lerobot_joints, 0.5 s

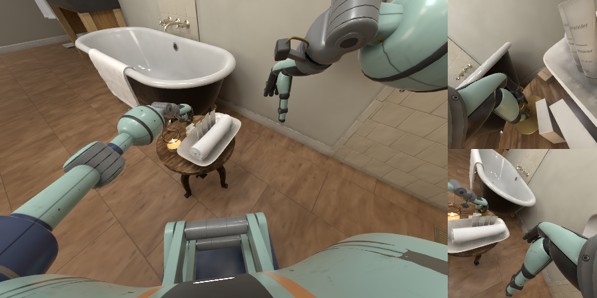R joints 99 55 -76 132 -108 94 -105, 458 -181 771, 0 0 -100, 100 0 0, 96, tips 15 -12 123, 21 106 124, 4 106 125, -13 107 122. L joints 61 12 -56 41 57 -35 -12, 780 113 475, 22 -5 -97, -85 48 -21, 9, tips 15 -33 124, 21 -59 126, 4 -54 125, -12 -51 122. Torso joints 62. Camera 121 -8 1002, 64 -7 -77, -10 -99 0
{"right_j1.pos": 99.3, "right_j2.pos": 54.6, "right_j3.pos": -75.8, "right_j4.pos": 132.0, "right_j5.pos": -108.3, "right_j6.pos": 93.7, "right_j7.pos": -105.3, "right_grip.pos": 100, "right_thumb_x.pos": 14.9, "right_thumb_y.pos": -12.0, "right_thumb_z.pos": 123.1, "right_index_x.pos": 21.1, "right_index_y.pos": 105.6, "right_index_z.pos": 124.2, "right_middle_x.pos": 3.9, "right_middle_y.pos": 106.3, "right_middle_z.pos": 125.3, "right_ring_x.pos": -12.6, "right_ring_y.pos": 106.7, "right_ring_z.pos": 121.6, "left_j1.pos": 61.2, "left_j2.pos": 12.4, "left_j3.pos": -56.0, "left_j4.pos": 40.6, "left_j5.pos": 57.4, "left_j6.pos": -34.6, "left_j7.pos": -12.4, "left_grip.pos": 9, "left_thumb_x.pos": 15.0, "left_thumb_y.pos": -32.9, "left_thumb_z.pos": 124.5, "left_index_x.pos": 21.2, "left_index_y.pos": -58.7, "left_index_z.pos": 125.7, "left_middle_x.pos": 4.1, "left_middle_y.pos": -54.3, "left_middle_z.pos": 125.4, "left_ring_x.pos": -12.4, "left_ring_y.pos": -51.3, "left_ring_z.pos": 121.8, "t1.pos": 62.2}

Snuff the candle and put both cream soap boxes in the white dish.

{"right_j1.pos": 99.3, "right_j2.pos": 54.7, "right_j3.pos": -75.8, "right_j4.pos": 132.0, "right_j5.pos": -108.3, "right_j6.pos": 93.8, "right_j7.pos": -105.3, "right_grip.pos": 100, "right_thumb_x.pos": 14.9, "right_thumb_y.pos": -12.0, "right_thumb_z.pos": 123.1, "right_index_x.pos": 21.1, "right_index_y.pos": 105.6, "right_index_z.pos": 124.3, "right_middle_x.pos": 3.9, "right_middle_y.pos": 106.3, "right_middle_z.pos": 125.3, "right_ring_x.pos": -12.6, "right_ring_y.pos": 106.7, "right_ring_z.pos": 121.6, "left_j1.pos": 64.1, "left_j2.pos": 16.2, "left_j3.pos": -55.3, "left_j4.pos": 49.7, "left_j5.pos": 54.7, "left_j6.pos": -42.3, "left_j7.pos": -6.2, "left_grip.pos": 0, "left_thumb_x.pos": 15.1, "left_thumb_y.pos": -37.2, "left_thumb_z.pos": 123.6, "left_index_x.pos": 20.4, "left_index_y.pos": -53.8, "left_index_z.pos": 124.9, "left_middle_x.pos": 4.1, "left_middle_y.pos": -52.2, "left_middle_z.pos": 124.6, "left_ring_x.pos": -12.4, "left_ring_y.pos": -51.2, "left_ring_z.pos": 121.8, "t1.pos": 62.3}
